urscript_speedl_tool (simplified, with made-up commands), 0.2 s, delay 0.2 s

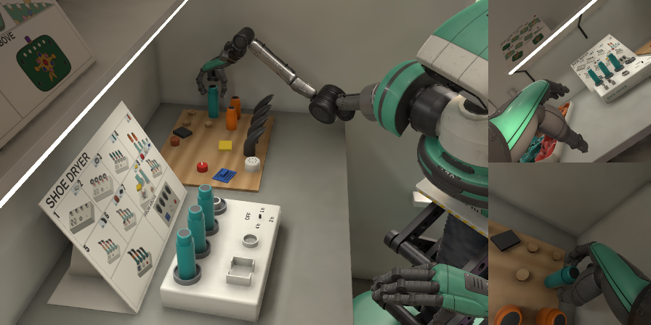R -99 707 1530, 0 100 0, -91 0 41, 53, tips 15 13 124, 24 80 125, 6 81 125, -10 40 66, -22 39 59. L 259 614 542, -59 79 18, 75 62 -23, 96, tips 15 12 123, 21 -106 124, 4 -106 125, -13 -107 122, -28 -104 102. Base. Camera 806, 0 54 84, 100 -1 0

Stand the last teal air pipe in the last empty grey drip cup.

right: speedl(in_tool([0.000, 0.000, 0.000, 0.00, 0.00, 0.00]), a=5)
right: rq_move(133)
right: set_thumb([0.001, 0.032, 0.000])
right: set_index([0.000, -0.031, 0.000])
right: set_middle([0.000, -0.025, 0.000])
right: set_ring([0.000, 0.000, 0.000])
right: set_little([0.000, 0.000, 0.000])
left: speedl(in_tool([0.000, 0.000, 0.000, 0.00, 0.00, 0.00]), a=5)
left: rq_move(0)
left: set_thumb([0.000, 0.000, 0.000])
left: set_index([0.000, 0.000, 0.000])
left: set_middle([0.000, 0.000, 0.000])
left: set_ring([0.000, 0.000, 0.000])
left: set_little([0.000, 0.000, 0.000])
set_base([0.000, 0.000, 0.00])
